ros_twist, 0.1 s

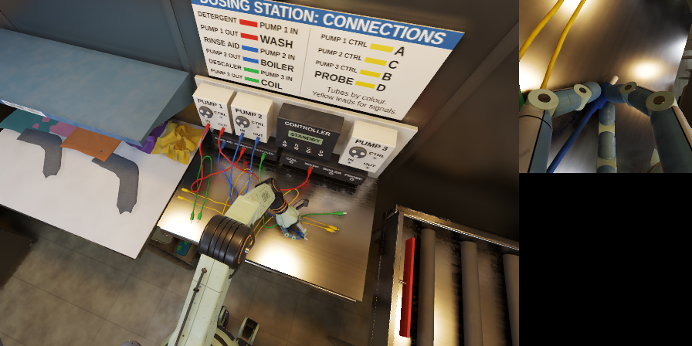R 495 -178 920, -22 -67 -71, -94 -6 34, 10, tips 0 -14 146, 8 4 144, -12 9 146. Base. Camera 199 -141 1909, 44 20 -88, 38 -93 -2

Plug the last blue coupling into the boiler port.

twist: {linear: {x: 0.065, y: -0.050, z: 0.056}, angular: {x: 0.01, y: -0.05, z: 0.44}}
gripper: {position: 0.000}
thumb: {thumb_x: 0.000, thumb_y: -0.012, thumb_z: 0.003}
index: {index_x: 0.026, index_y: 0.016, index_z: 0.014}
middle: {middle_x: -0.032, middle_y: 0.006, middle_z: 0.017}
cmd_vel: {linear: {x: 0.000, y: 0.000}, angular: {z: 0.00}}
